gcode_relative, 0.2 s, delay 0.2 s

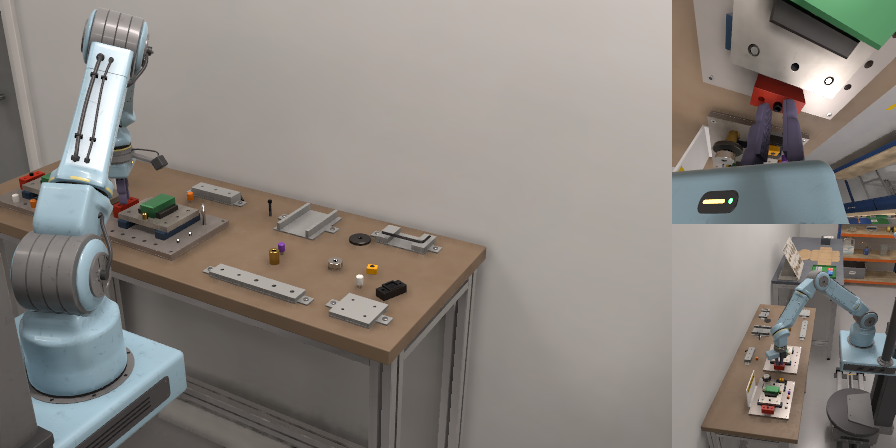R 510 329 57, 0 -1 -100, -84 -55 0, 14. Base. Camera -611 -850 743, 78 45 -43, 50 -87 0

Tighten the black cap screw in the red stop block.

G91 G1 X2.5 Y-1.1 Z0.2 A0.4 B0.0 C19.1 S14.4
